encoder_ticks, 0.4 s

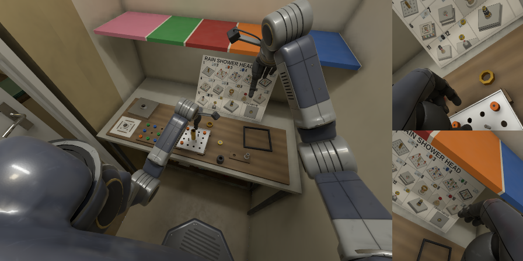R joints -8 76 -36 71 19 -107 40, 592 16 372, 0 0 -100, 100 0 0, 96, tips 15 -12 123, 21 106 124, 4 106 125, -13 107 122, -28 104 102. L joints 20 23 -27 95 -1 -80 19, 550 211 111, 0 1 -100, -98 -18 0, 18, tips 15 -23 124, 15 -70 126, 7 -43 74, -10 -40 66, -21 -39 60. Torso joints 655. Camera 104 29 689, 56 24 -80, 39 -92 0
1963,2918,1642,2858,2260,835,2499,96,15,-12,123,21,106,124,4,106,125,-13,107,122,-28,104,102,2272,2315,1744,3125,2034,1134,2260,18,15,-23,124,15,-70,126,7,-43,74,-10,-40,66,-21,-39,60,655

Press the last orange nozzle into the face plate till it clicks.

1962,2918,1642,2858,2260,836,2498,96,15,-12,123,21,106,124,4,106,125,-13,107,122,-28,104,102,2378,2254,1794,3193,2084,1133,2120,18,15,-23,125,15,-70,125,7,-43,74,-10,-41,66,-21,-39,59,655
